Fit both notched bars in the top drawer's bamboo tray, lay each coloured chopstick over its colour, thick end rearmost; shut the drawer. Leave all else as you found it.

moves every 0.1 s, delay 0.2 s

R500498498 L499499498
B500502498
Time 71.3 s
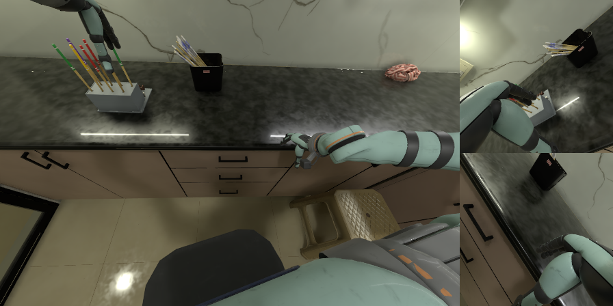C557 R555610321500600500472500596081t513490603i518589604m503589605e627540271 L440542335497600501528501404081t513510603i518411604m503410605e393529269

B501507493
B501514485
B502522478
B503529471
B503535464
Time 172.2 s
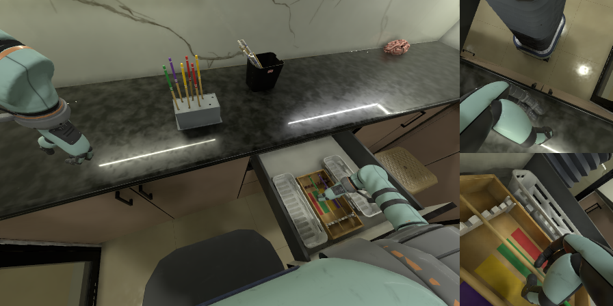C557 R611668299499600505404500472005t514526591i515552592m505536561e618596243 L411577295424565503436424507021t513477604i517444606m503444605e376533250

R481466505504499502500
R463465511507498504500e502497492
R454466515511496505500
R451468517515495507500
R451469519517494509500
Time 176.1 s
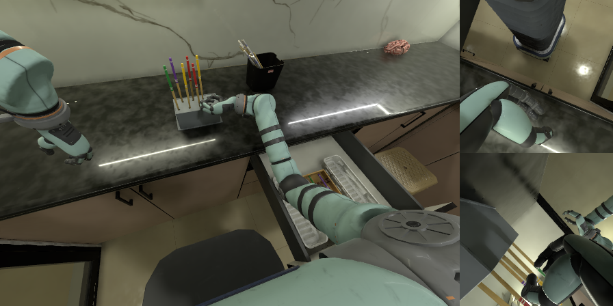C557 R481591364425500566434499425005t514527591i515553592m505536562e554611289 L411577295424565503436424507021t513477604i517444606m503444605e377533249

R489499506501500499500
R493498504
R496498503
hold
R500498500
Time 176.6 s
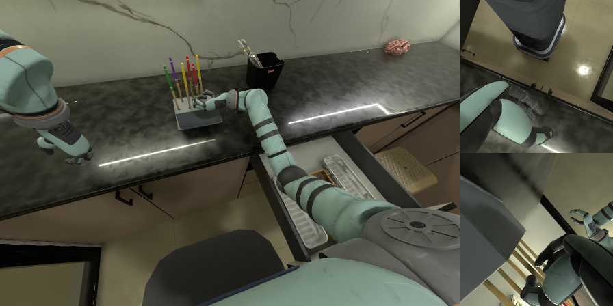C557 R474591368424500565435503424008t514525590i515555592m505536562e552606295 L411577295424565503436424507021t513477604i517444606m503444605e377533249

R500498499
R500498499
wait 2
Rt500503500i500497500
Rt500505500i500495500
Ri500495500
Ri501495500
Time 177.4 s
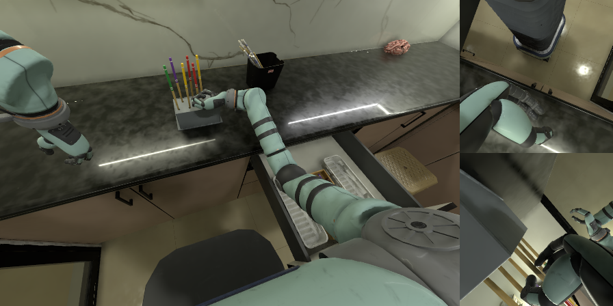C557 R473591369424500565435503424006t514526591i515553592m505536562e551606295 L411577295424565503436424507021t513477604i517444606m503444605e377533249

Ri501495500
Rt500502500i501495500
Rt500503500i500495499
Rt500500499i500498498
Rt501502498i501497498m500500498
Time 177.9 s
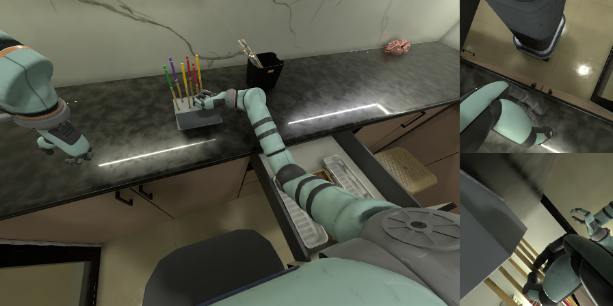C557 R473591369424500565435503424000t514530591i516547593m505536562e551606295 L411577295424565503436424507021t513477604i517444606m503444605e377533249

Rm500500497
Rt500504499i500497499
Rt500503499i500497499m500500497
hold
R501497499m500500497
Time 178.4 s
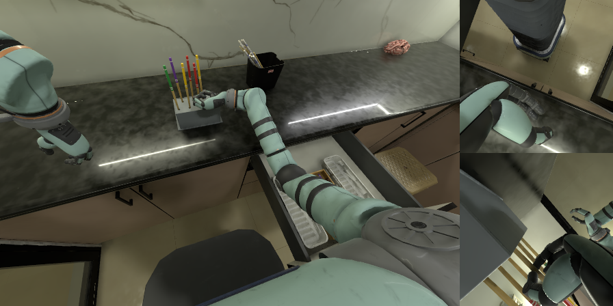C557 R473591369424500565435503424000t515530590i516546592m505536560e551606295 L411577295424565503436424507021t513477604i517444606m503444605e377533249

R501493499
R502486500t500502499
R502472501i500498499
R501459502m500500501
R500454501
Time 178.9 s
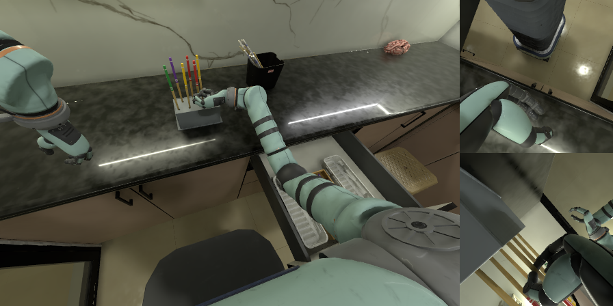C557 R474588369424500565435503424000t514530590i516545592m505536556e552605296 L411577295424565503436424507021t513477604i517444606m503444605e377533249

R500455500
R501466499
R502478498
R502488498
Rt500501500
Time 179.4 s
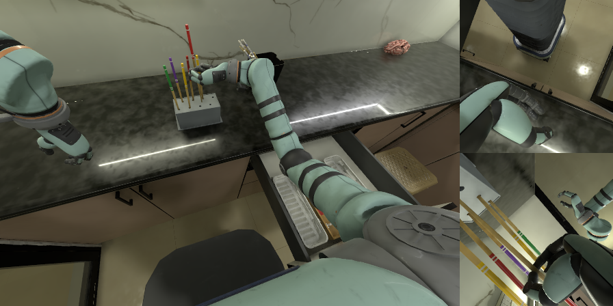C557 R474566370424500565435503424000t514530590i516546592m505536557e554596305 L411577295424565503436424507021t513477604i517444606m503444605e377533249

Rm500500501
hold
R504499497499500500500
R522501485496501497500
R541504471492502494500
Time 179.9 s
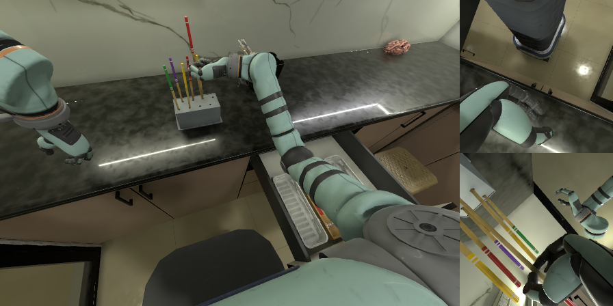C557 R474565370424500565435503424000t514530590i516546592m505536558e554596305 L411577295424565503436424507021t513477604i517444606m503444605e377533249

R549509465489503492500
R550513463487503491500e551506481
R548516463485503490500e551502478
R546518464484504489500e551497477
R543522465484504489500t501502499
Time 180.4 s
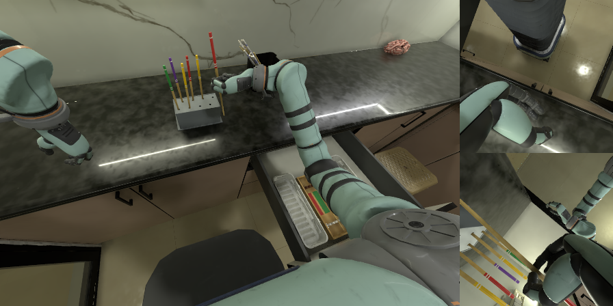C557 R497571353430523567430497428000t514530591i516546592m505536558e581601295 L411577295424565503436424507021t513477604i517444606m503444605e376533249

R541525466483504490500
R539527466483505490500
R537530466482505491500
R537532466482505492500
R538534466482505492500e528494457
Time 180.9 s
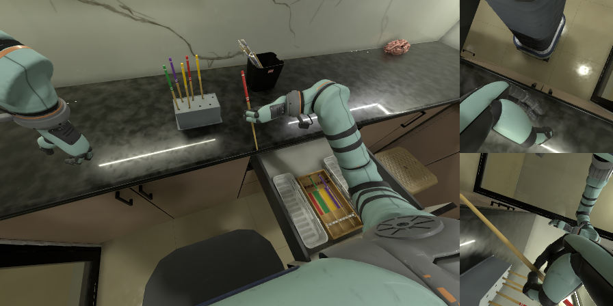C557 R521586334444555562422491438000t515530590i516545592m505536558e606598277 L411577295424565503436424507021t513477604i517444606m503444605e377533249

R537536467482505493500
R536538469482505495500
R536539471482505496500
R537540473482505497500
R540542476483504498500
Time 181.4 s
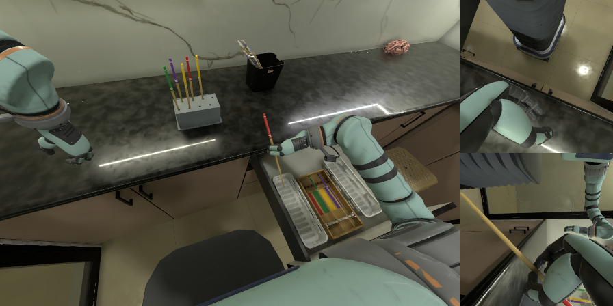C557 R539604318456577546416482449000t515530590i516545592m505536558e617595257 L411577295424565503436424507021t513477604i517444606m503444605e376533250

R541544478484504499500
R541543479484503499500e502497477
R541541480485502500500
R542541482486502500500
R543541484486501500500
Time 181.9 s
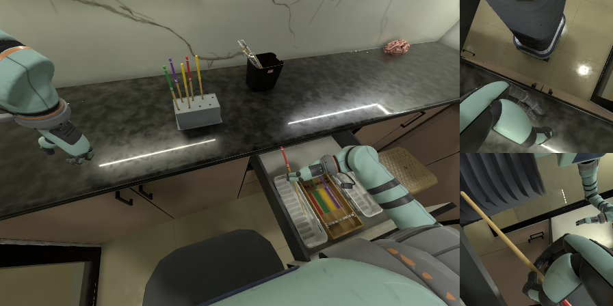C557 R563630303460589521412469465000t515530590i516545592m505536558e620592236 L411577295424565503436424507021t513477604i517444606m503444605e376533250

R544539487487501501500
R545537489489501501500
R542531491491500500500
R537524492493500499500
R528516495495500499500
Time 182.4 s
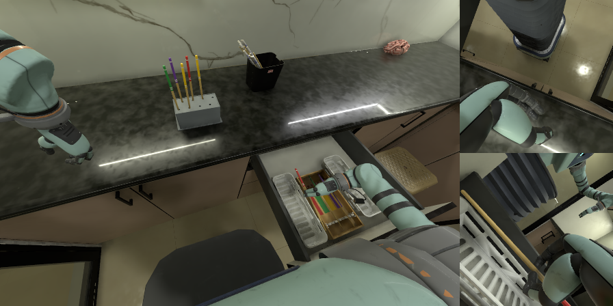C557 R585650296458591502412459475000t515530590i516545592m505536558e621592238 L411577295424565503436424507021t513477604i517444606m503444605e376533250

R519509497497500499500
R510504498
hold
hold
hold
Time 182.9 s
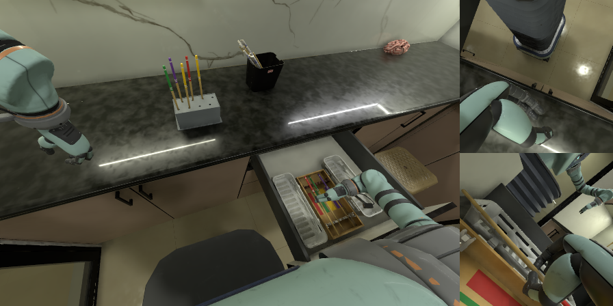C557 R598659293458590494412457478000t515530590i516545592m505536558e620592245 L411577295424565503436424507021t513477604i517444606m503444605e376533250

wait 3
R499498499
hold
hold
R499506500501498500500
R499513500503496500500
R500513500503497500500
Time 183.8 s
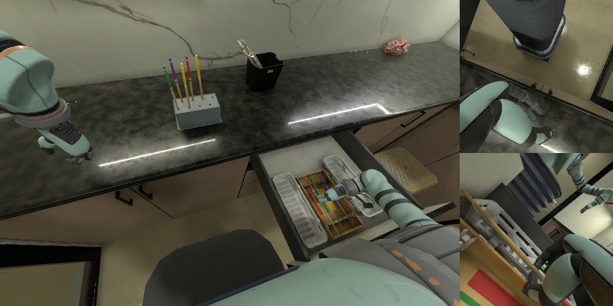C557 R598659293458591494412458478000t515530590i516545592m505536558e620593246 L411577295424565503436424507021t513477604i517444606m503444605e376533250

R500509500
R499504500
hold
hold
Rt499502500
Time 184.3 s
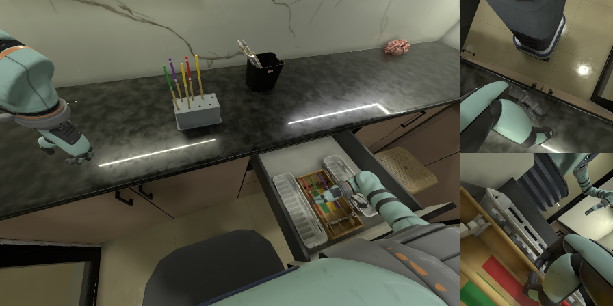C557 R598665294458591495413458474000t515530590i516545591m505536558e617596248 L411577295424565503436424507021t513477604i517444606m503444605e376533250

R500499499t500501500i500499500
Rt500499500i500501500
Rt501498500i500502500
R500499499t501498500i500502500
Rt500497499i499503500
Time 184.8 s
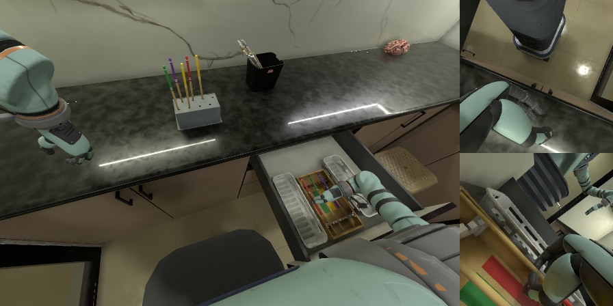C557 R598665294458591495413458474000t514529591i516546591m505536558e617596248 L411577295424565503436424507021t513477604i517444606m503444605e376533250

Rt500496499i499505500
Rt500498500i499505500
hold
Ri500503500
R500496499m500500502
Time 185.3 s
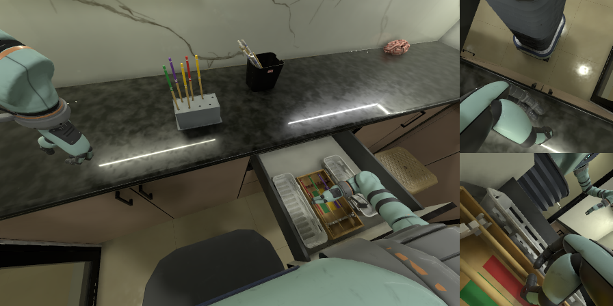C557 R598665294458591495413458474005t515525590i515550591m505536558e617596248 L411577295424565503436424507021t513477604i517444606m503444605e376533250

R502486499
R502475500501500500500m500500503
R485468507505499500500m500500503
R466464514511499500500
R457465518515500500500
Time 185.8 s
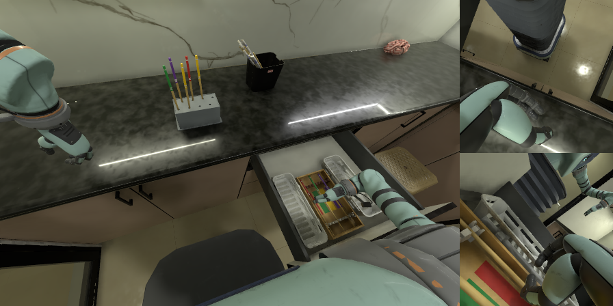C557 R598658294459591497413459473007t515526590i515553591m505536561e621592244 L411577295424565503436424507021t513477604i517444606m503444605e376533250

R455468520518499501500
R455469521519498501500
R454469522520498501500
R454469524520498502500
R455469525520497502500e483522511
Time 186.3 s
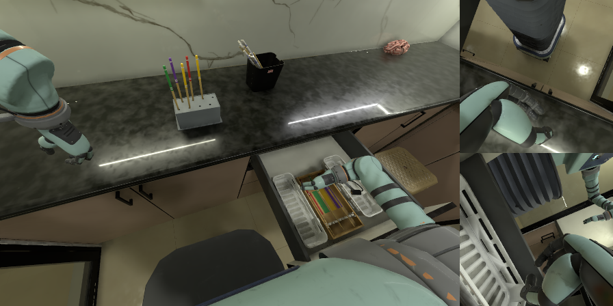C557 R575641306459588523413471459007t515526590i515553591m505536562e619595239 L411577295424565503436424507021t513477604i517444606m503444605e376533250

R455470526520497502500
R454470527520497502500
R456470528520496503500
R457471530519495504500
R457473531518495504500
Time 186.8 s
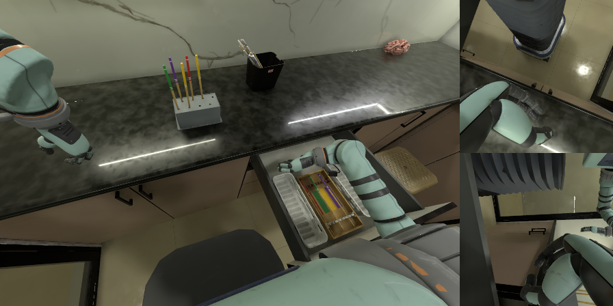C557 R550624322455573551417487446007t515526590i515553591m505536562e609605249 L411577295424565503436424507021t513477604i517444606m503444605e377533250

R456474531517495505500
R456475529516494506500e465514535
R456475528515494507500
R457475529514495508500
R458476531513495509500
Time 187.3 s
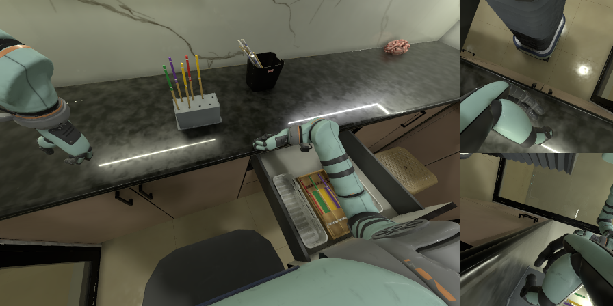C557 R525610340443550565424498435007t515526590i515553591m505536562e593612269 L411577295424565503436424507021t513477604i517444606m503444605e377533249

R457477533513495510500
R457477535512495510500
R457479535511496511500e451494531
R458482534510496512500e450491527
R462486531509497510500
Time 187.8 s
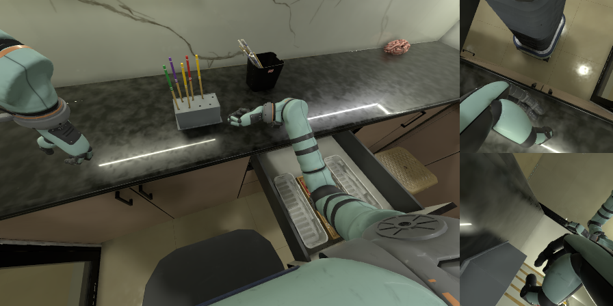C557 R504598357431525568430501428007t515526590i515553591m505536562e576612284 L411577295424565503436424507021t513477604i517444606m503444605e377533249

R469490526507499508500
R476493518505499507500
R483496511503500505500
R492498505
hold
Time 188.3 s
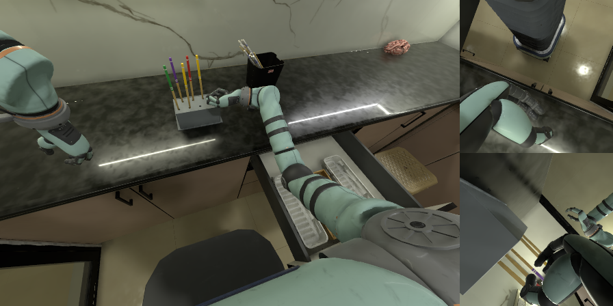C557 R484591373424501565435499424007t515526590i515553591m505536562e553605297 L411577295424565503436424507021t513477604i517444606m503444605e377533249

R501499499500500500500
hold
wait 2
R500498499
R496498502501500499500t499499500i499501500
R489497507502500498500
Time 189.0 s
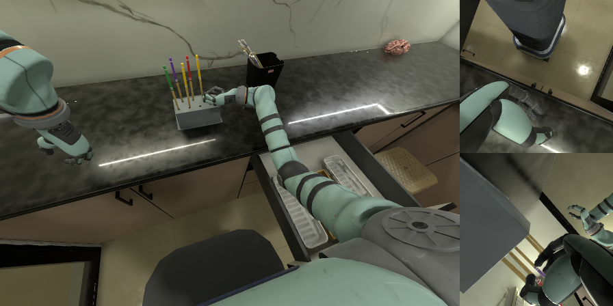C557 R482591375424500565435499424007t515526590i515553591m505536562e552605297 L411577295424565503436424507021t513477604i517444606m503444605e377533249

R486497509501500498500
R488498508
R491499506500500499500
R494499504
R497498502
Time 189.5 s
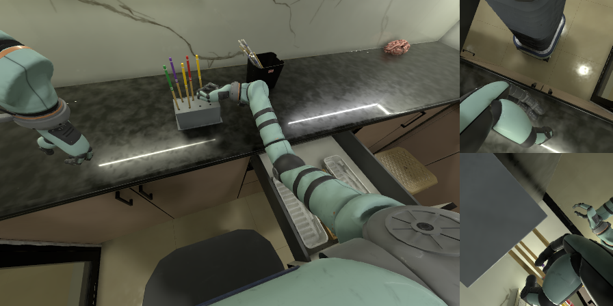C557 R476591379424501565435502424008t514525590i515554591m505536562e548600301 L411577295424565503436424507021t513477604i517444606m503444605e377533249

hold
R500498499
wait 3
R501498499
hold
hold
R502498498
hold
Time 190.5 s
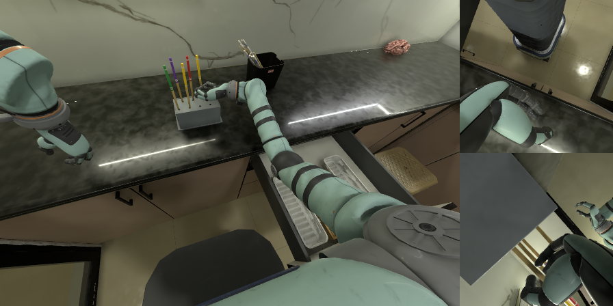C557 R475591380424501565435502424008t514525590i515554591m505536562e547599302 L411577295424565503436424507021t513477604i517444606m503444605e377533249

R501498499
hold
Rt500503500i500498500
Rt500505500i500496500
Ri500496500
Ri500495500
Ri500495500
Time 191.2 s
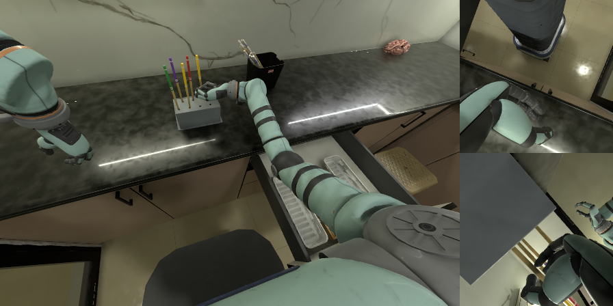C557 R475591380424501565435502424005t514527590i515553591m505536562e547599302 L411577295424565503436424507021t513477604i517444606m503444605e377533249

Rt500502500i500495500
Rt500502500i500495500
Rt500499499i500499499
Rt501502498i501498498m500500498
Rm500500497
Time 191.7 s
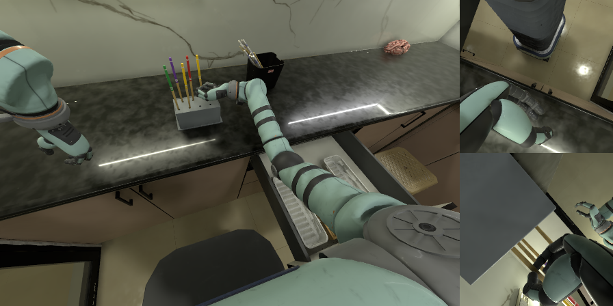C557 R475591380424501565435502424000t514530591i515547592m505536562e547599302 L411577295424565503436424507021t513477604i517444606m503444605e377533249

Rt501503499i501497499
Rm500500497
Rm500500497
hold
Rt500503499m500500498
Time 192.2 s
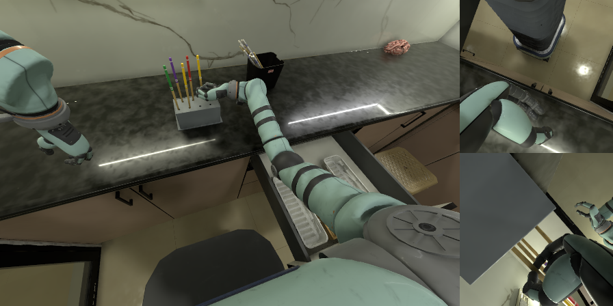C557 R475591380424501565435502424000t515530590i516546591m505536558e547599302 L411577295424565503436424507021t513477604i517444606m503444605e377533249

R501497499
R502492499t500502499i500498499m500501499
R503485499
R503472499t500502500m500500501
R503459499
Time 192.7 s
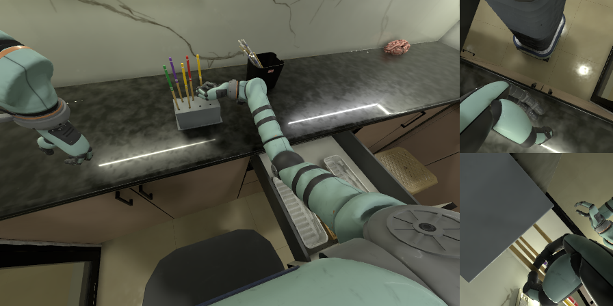C557 R475590380424501565435502424000t515530590i516546592m505537556e547599302 L411577295424565503436424507021t513477604i517444606m503444605e377533249

R502455499
R501457500t500502499
R500466500m500500501
R500477499
R500488498
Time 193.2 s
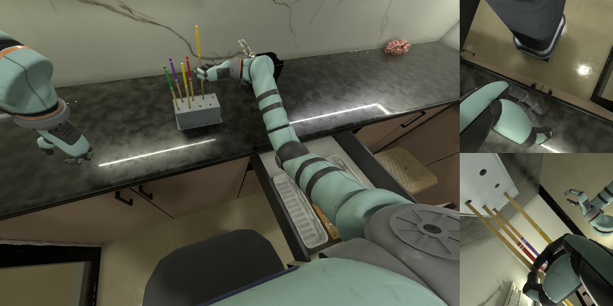C557 R476568380424502565435502424000t515530591i516546591m505537557e549591309 L411577295424565503436424507021t513477604i517444606m503444605e377533249

hold
R501498499
hold
R504498496500501500500
R522498483496503496500
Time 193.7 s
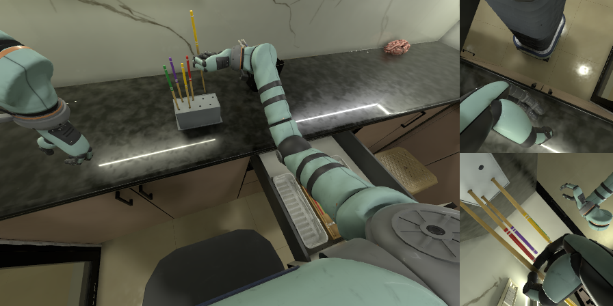C557 R476564380424502565435502424000t515530590i516546591m505537558e550590309 L411577295424565503436424507021t513477604i517444606m503444605e377533249

R541499470492505492500
R550503463490507490500
R552508462488508489500e553510483
R552511463487508488500e553504481
R551514465487507488500
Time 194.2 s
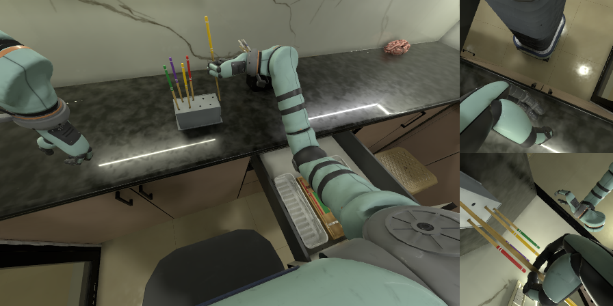C557 R491565369431516570429502430000t515530590i516546591m505537558e566596304 L411577295424565503436424507021t513477604i517444606m503444605e377533249

R549517467487508488500
R548519469487508487500
R548521469487508488500
R547524470486509488500e542489468
R547525471486509488500e537489466
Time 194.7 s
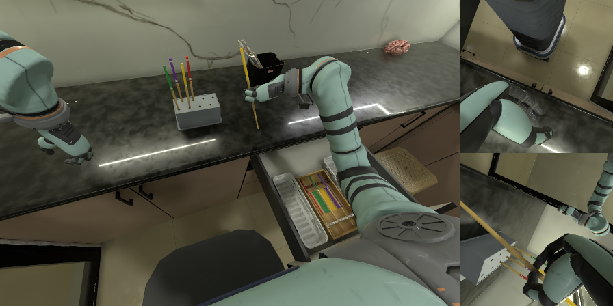C557 R519575351450547573419504442000t515530590i516546591m505537558e596595291 L411577295424565503436424507021t513477604i517444606m503444605e377533249

R547526472487508489500
R545528473487508490500
R544530473487509490500
R544531473487508490500
R544531473487507491500e515493462
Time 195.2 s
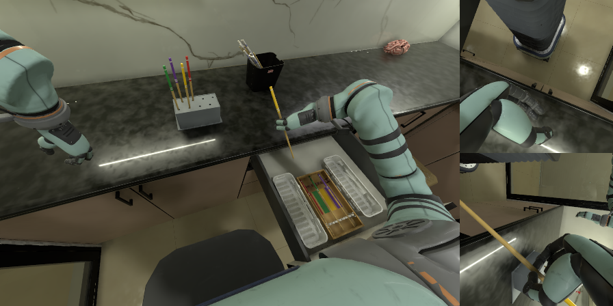C557 R546591335474571565411508455000t515530590i516546591m505537558e616590270 L411577295424565503436424507021t513477604i517444606m503444605e376533249

R544533475488507492500e510497463
R543536476488507492500e507498465
R543539477488507493500
R543540478489507494500
R543539478489506494500
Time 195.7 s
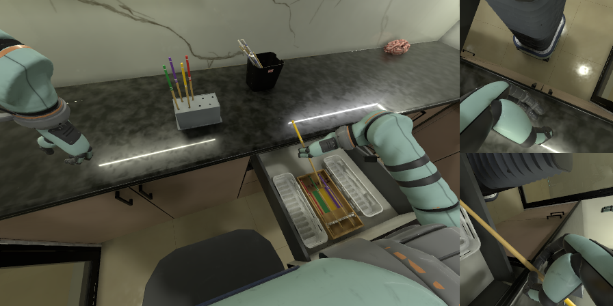C557 R573612319496588547407514466000t515530590i516546591m505537558e624587244 L411577295424565503436424507021t513477604i517444606m503444605e376533250

R543539479489505494500
R543540480490504495500e496504485
R544542481490504496500e495506489
R544543484490504496500e496506497
R542541486491503496500e495508503
